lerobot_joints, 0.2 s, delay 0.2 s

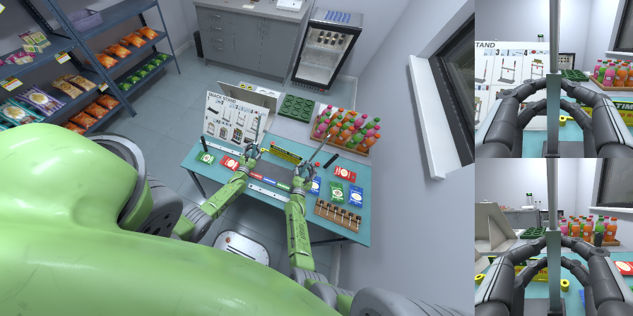R joints -11 -3 -2 72 19 30 58, 603 -148 177, 100 -1 0, -1 -100 0, 13, tips 18 -14 145, 18 15 146, -18 14 146, -18 -14 146. L joints -11 -20 38 41 11 37 62, 605 143 180, 100 -1 0, -1 -100 -1, 13, tips 18 14 146, 18 -15 146, -18 -15 145, -18 14 145. Torso joints 834. Base. Camera 95 27 915, 47 21 -86, 40 -92 0
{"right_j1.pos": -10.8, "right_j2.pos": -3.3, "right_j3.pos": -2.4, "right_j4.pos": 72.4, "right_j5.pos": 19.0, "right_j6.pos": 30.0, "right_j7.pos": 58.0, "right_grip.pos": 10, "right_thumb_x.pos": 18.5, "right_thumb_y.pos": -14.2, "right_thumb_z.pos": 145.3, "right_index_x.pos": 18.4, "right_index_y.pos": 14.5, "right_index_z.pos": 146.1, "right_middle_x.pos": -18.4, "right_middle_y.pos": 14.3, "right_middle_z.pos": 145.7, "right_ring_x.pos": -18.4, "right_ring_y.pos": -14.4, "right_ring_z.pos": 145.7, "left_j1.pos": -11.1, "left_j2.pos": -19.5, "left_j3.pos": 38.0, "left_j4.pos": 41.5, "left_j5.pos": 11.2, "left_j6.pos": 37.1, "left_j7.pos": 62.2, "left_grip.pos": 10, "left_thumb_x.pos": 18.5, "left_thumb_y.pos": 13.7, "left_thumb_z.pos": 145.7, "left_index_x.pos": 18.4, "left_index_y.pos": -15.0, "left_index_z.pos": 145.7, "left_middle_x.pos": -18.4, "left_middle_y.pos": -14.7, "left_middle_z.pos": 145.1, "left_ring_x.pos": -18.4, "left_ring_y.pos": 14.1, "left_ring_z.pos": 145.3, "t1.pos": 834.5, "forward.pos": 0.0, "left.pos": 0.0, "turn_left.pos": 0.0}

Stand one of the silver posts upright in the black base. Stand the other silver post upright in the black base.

{"right_j1.pos": -10.9, "right_j2.pos": -2.7, "right_j3.pos": -3.0, "right_j4.pos": 71.1, "right_j5.pos": 17.7, "right_j6.pos": 31.3, "right_j7.pos": 58.8, "right_grip.pos": 0, "right_thumb_x.pos": 18.4, "right_thumb_y.pos": 17.8, "right_thumb_z.pos": 125.5, "right_index_x.pos": 18.4, "right_index_y.pos": -31.7, "right_index_z.pos": 112.1, "right_middle_x.pos": -18.4, "right_middle_y.pos": -31.5, "right_middle_z.pos": 111.4, "right_ring_x.pos": -18.4, "right_ring_y.pos": 30.5, "right_ring_z.pos": 113.0, "left_j1.pos": -11.1, "left_j2.pos": -17.9, "left_j3.pos": 36.3, "left_j4.pos": 40.3, "left_j5.pos": 10.1, "left_j6.pos": 38.6, "left_j7.pos": 62.7, "left_grip.pos": 0, "left_thumb_x.pos": 18.5, "left_thumb_y.pos": -18.4, "left_thumb_z.pos": 126.6, "left_index_x.pos": 18.4, "left_index_y.pos": 31.8, "left_index_z.pos": 110.4, "left_middle_x.pos": -18.4, "left_middle_y.pos": 30.0, "left_middle_z.pos": 112.3, "left_ring_x.pos": -18.4, "left_ring_y.pos": -29.0, "left_ring_z.pos": 116.2, "t1.pos": 834.6, "forward.pos": -0.1, "left.pos": 0.1, "turn_left.pos": 0.0}
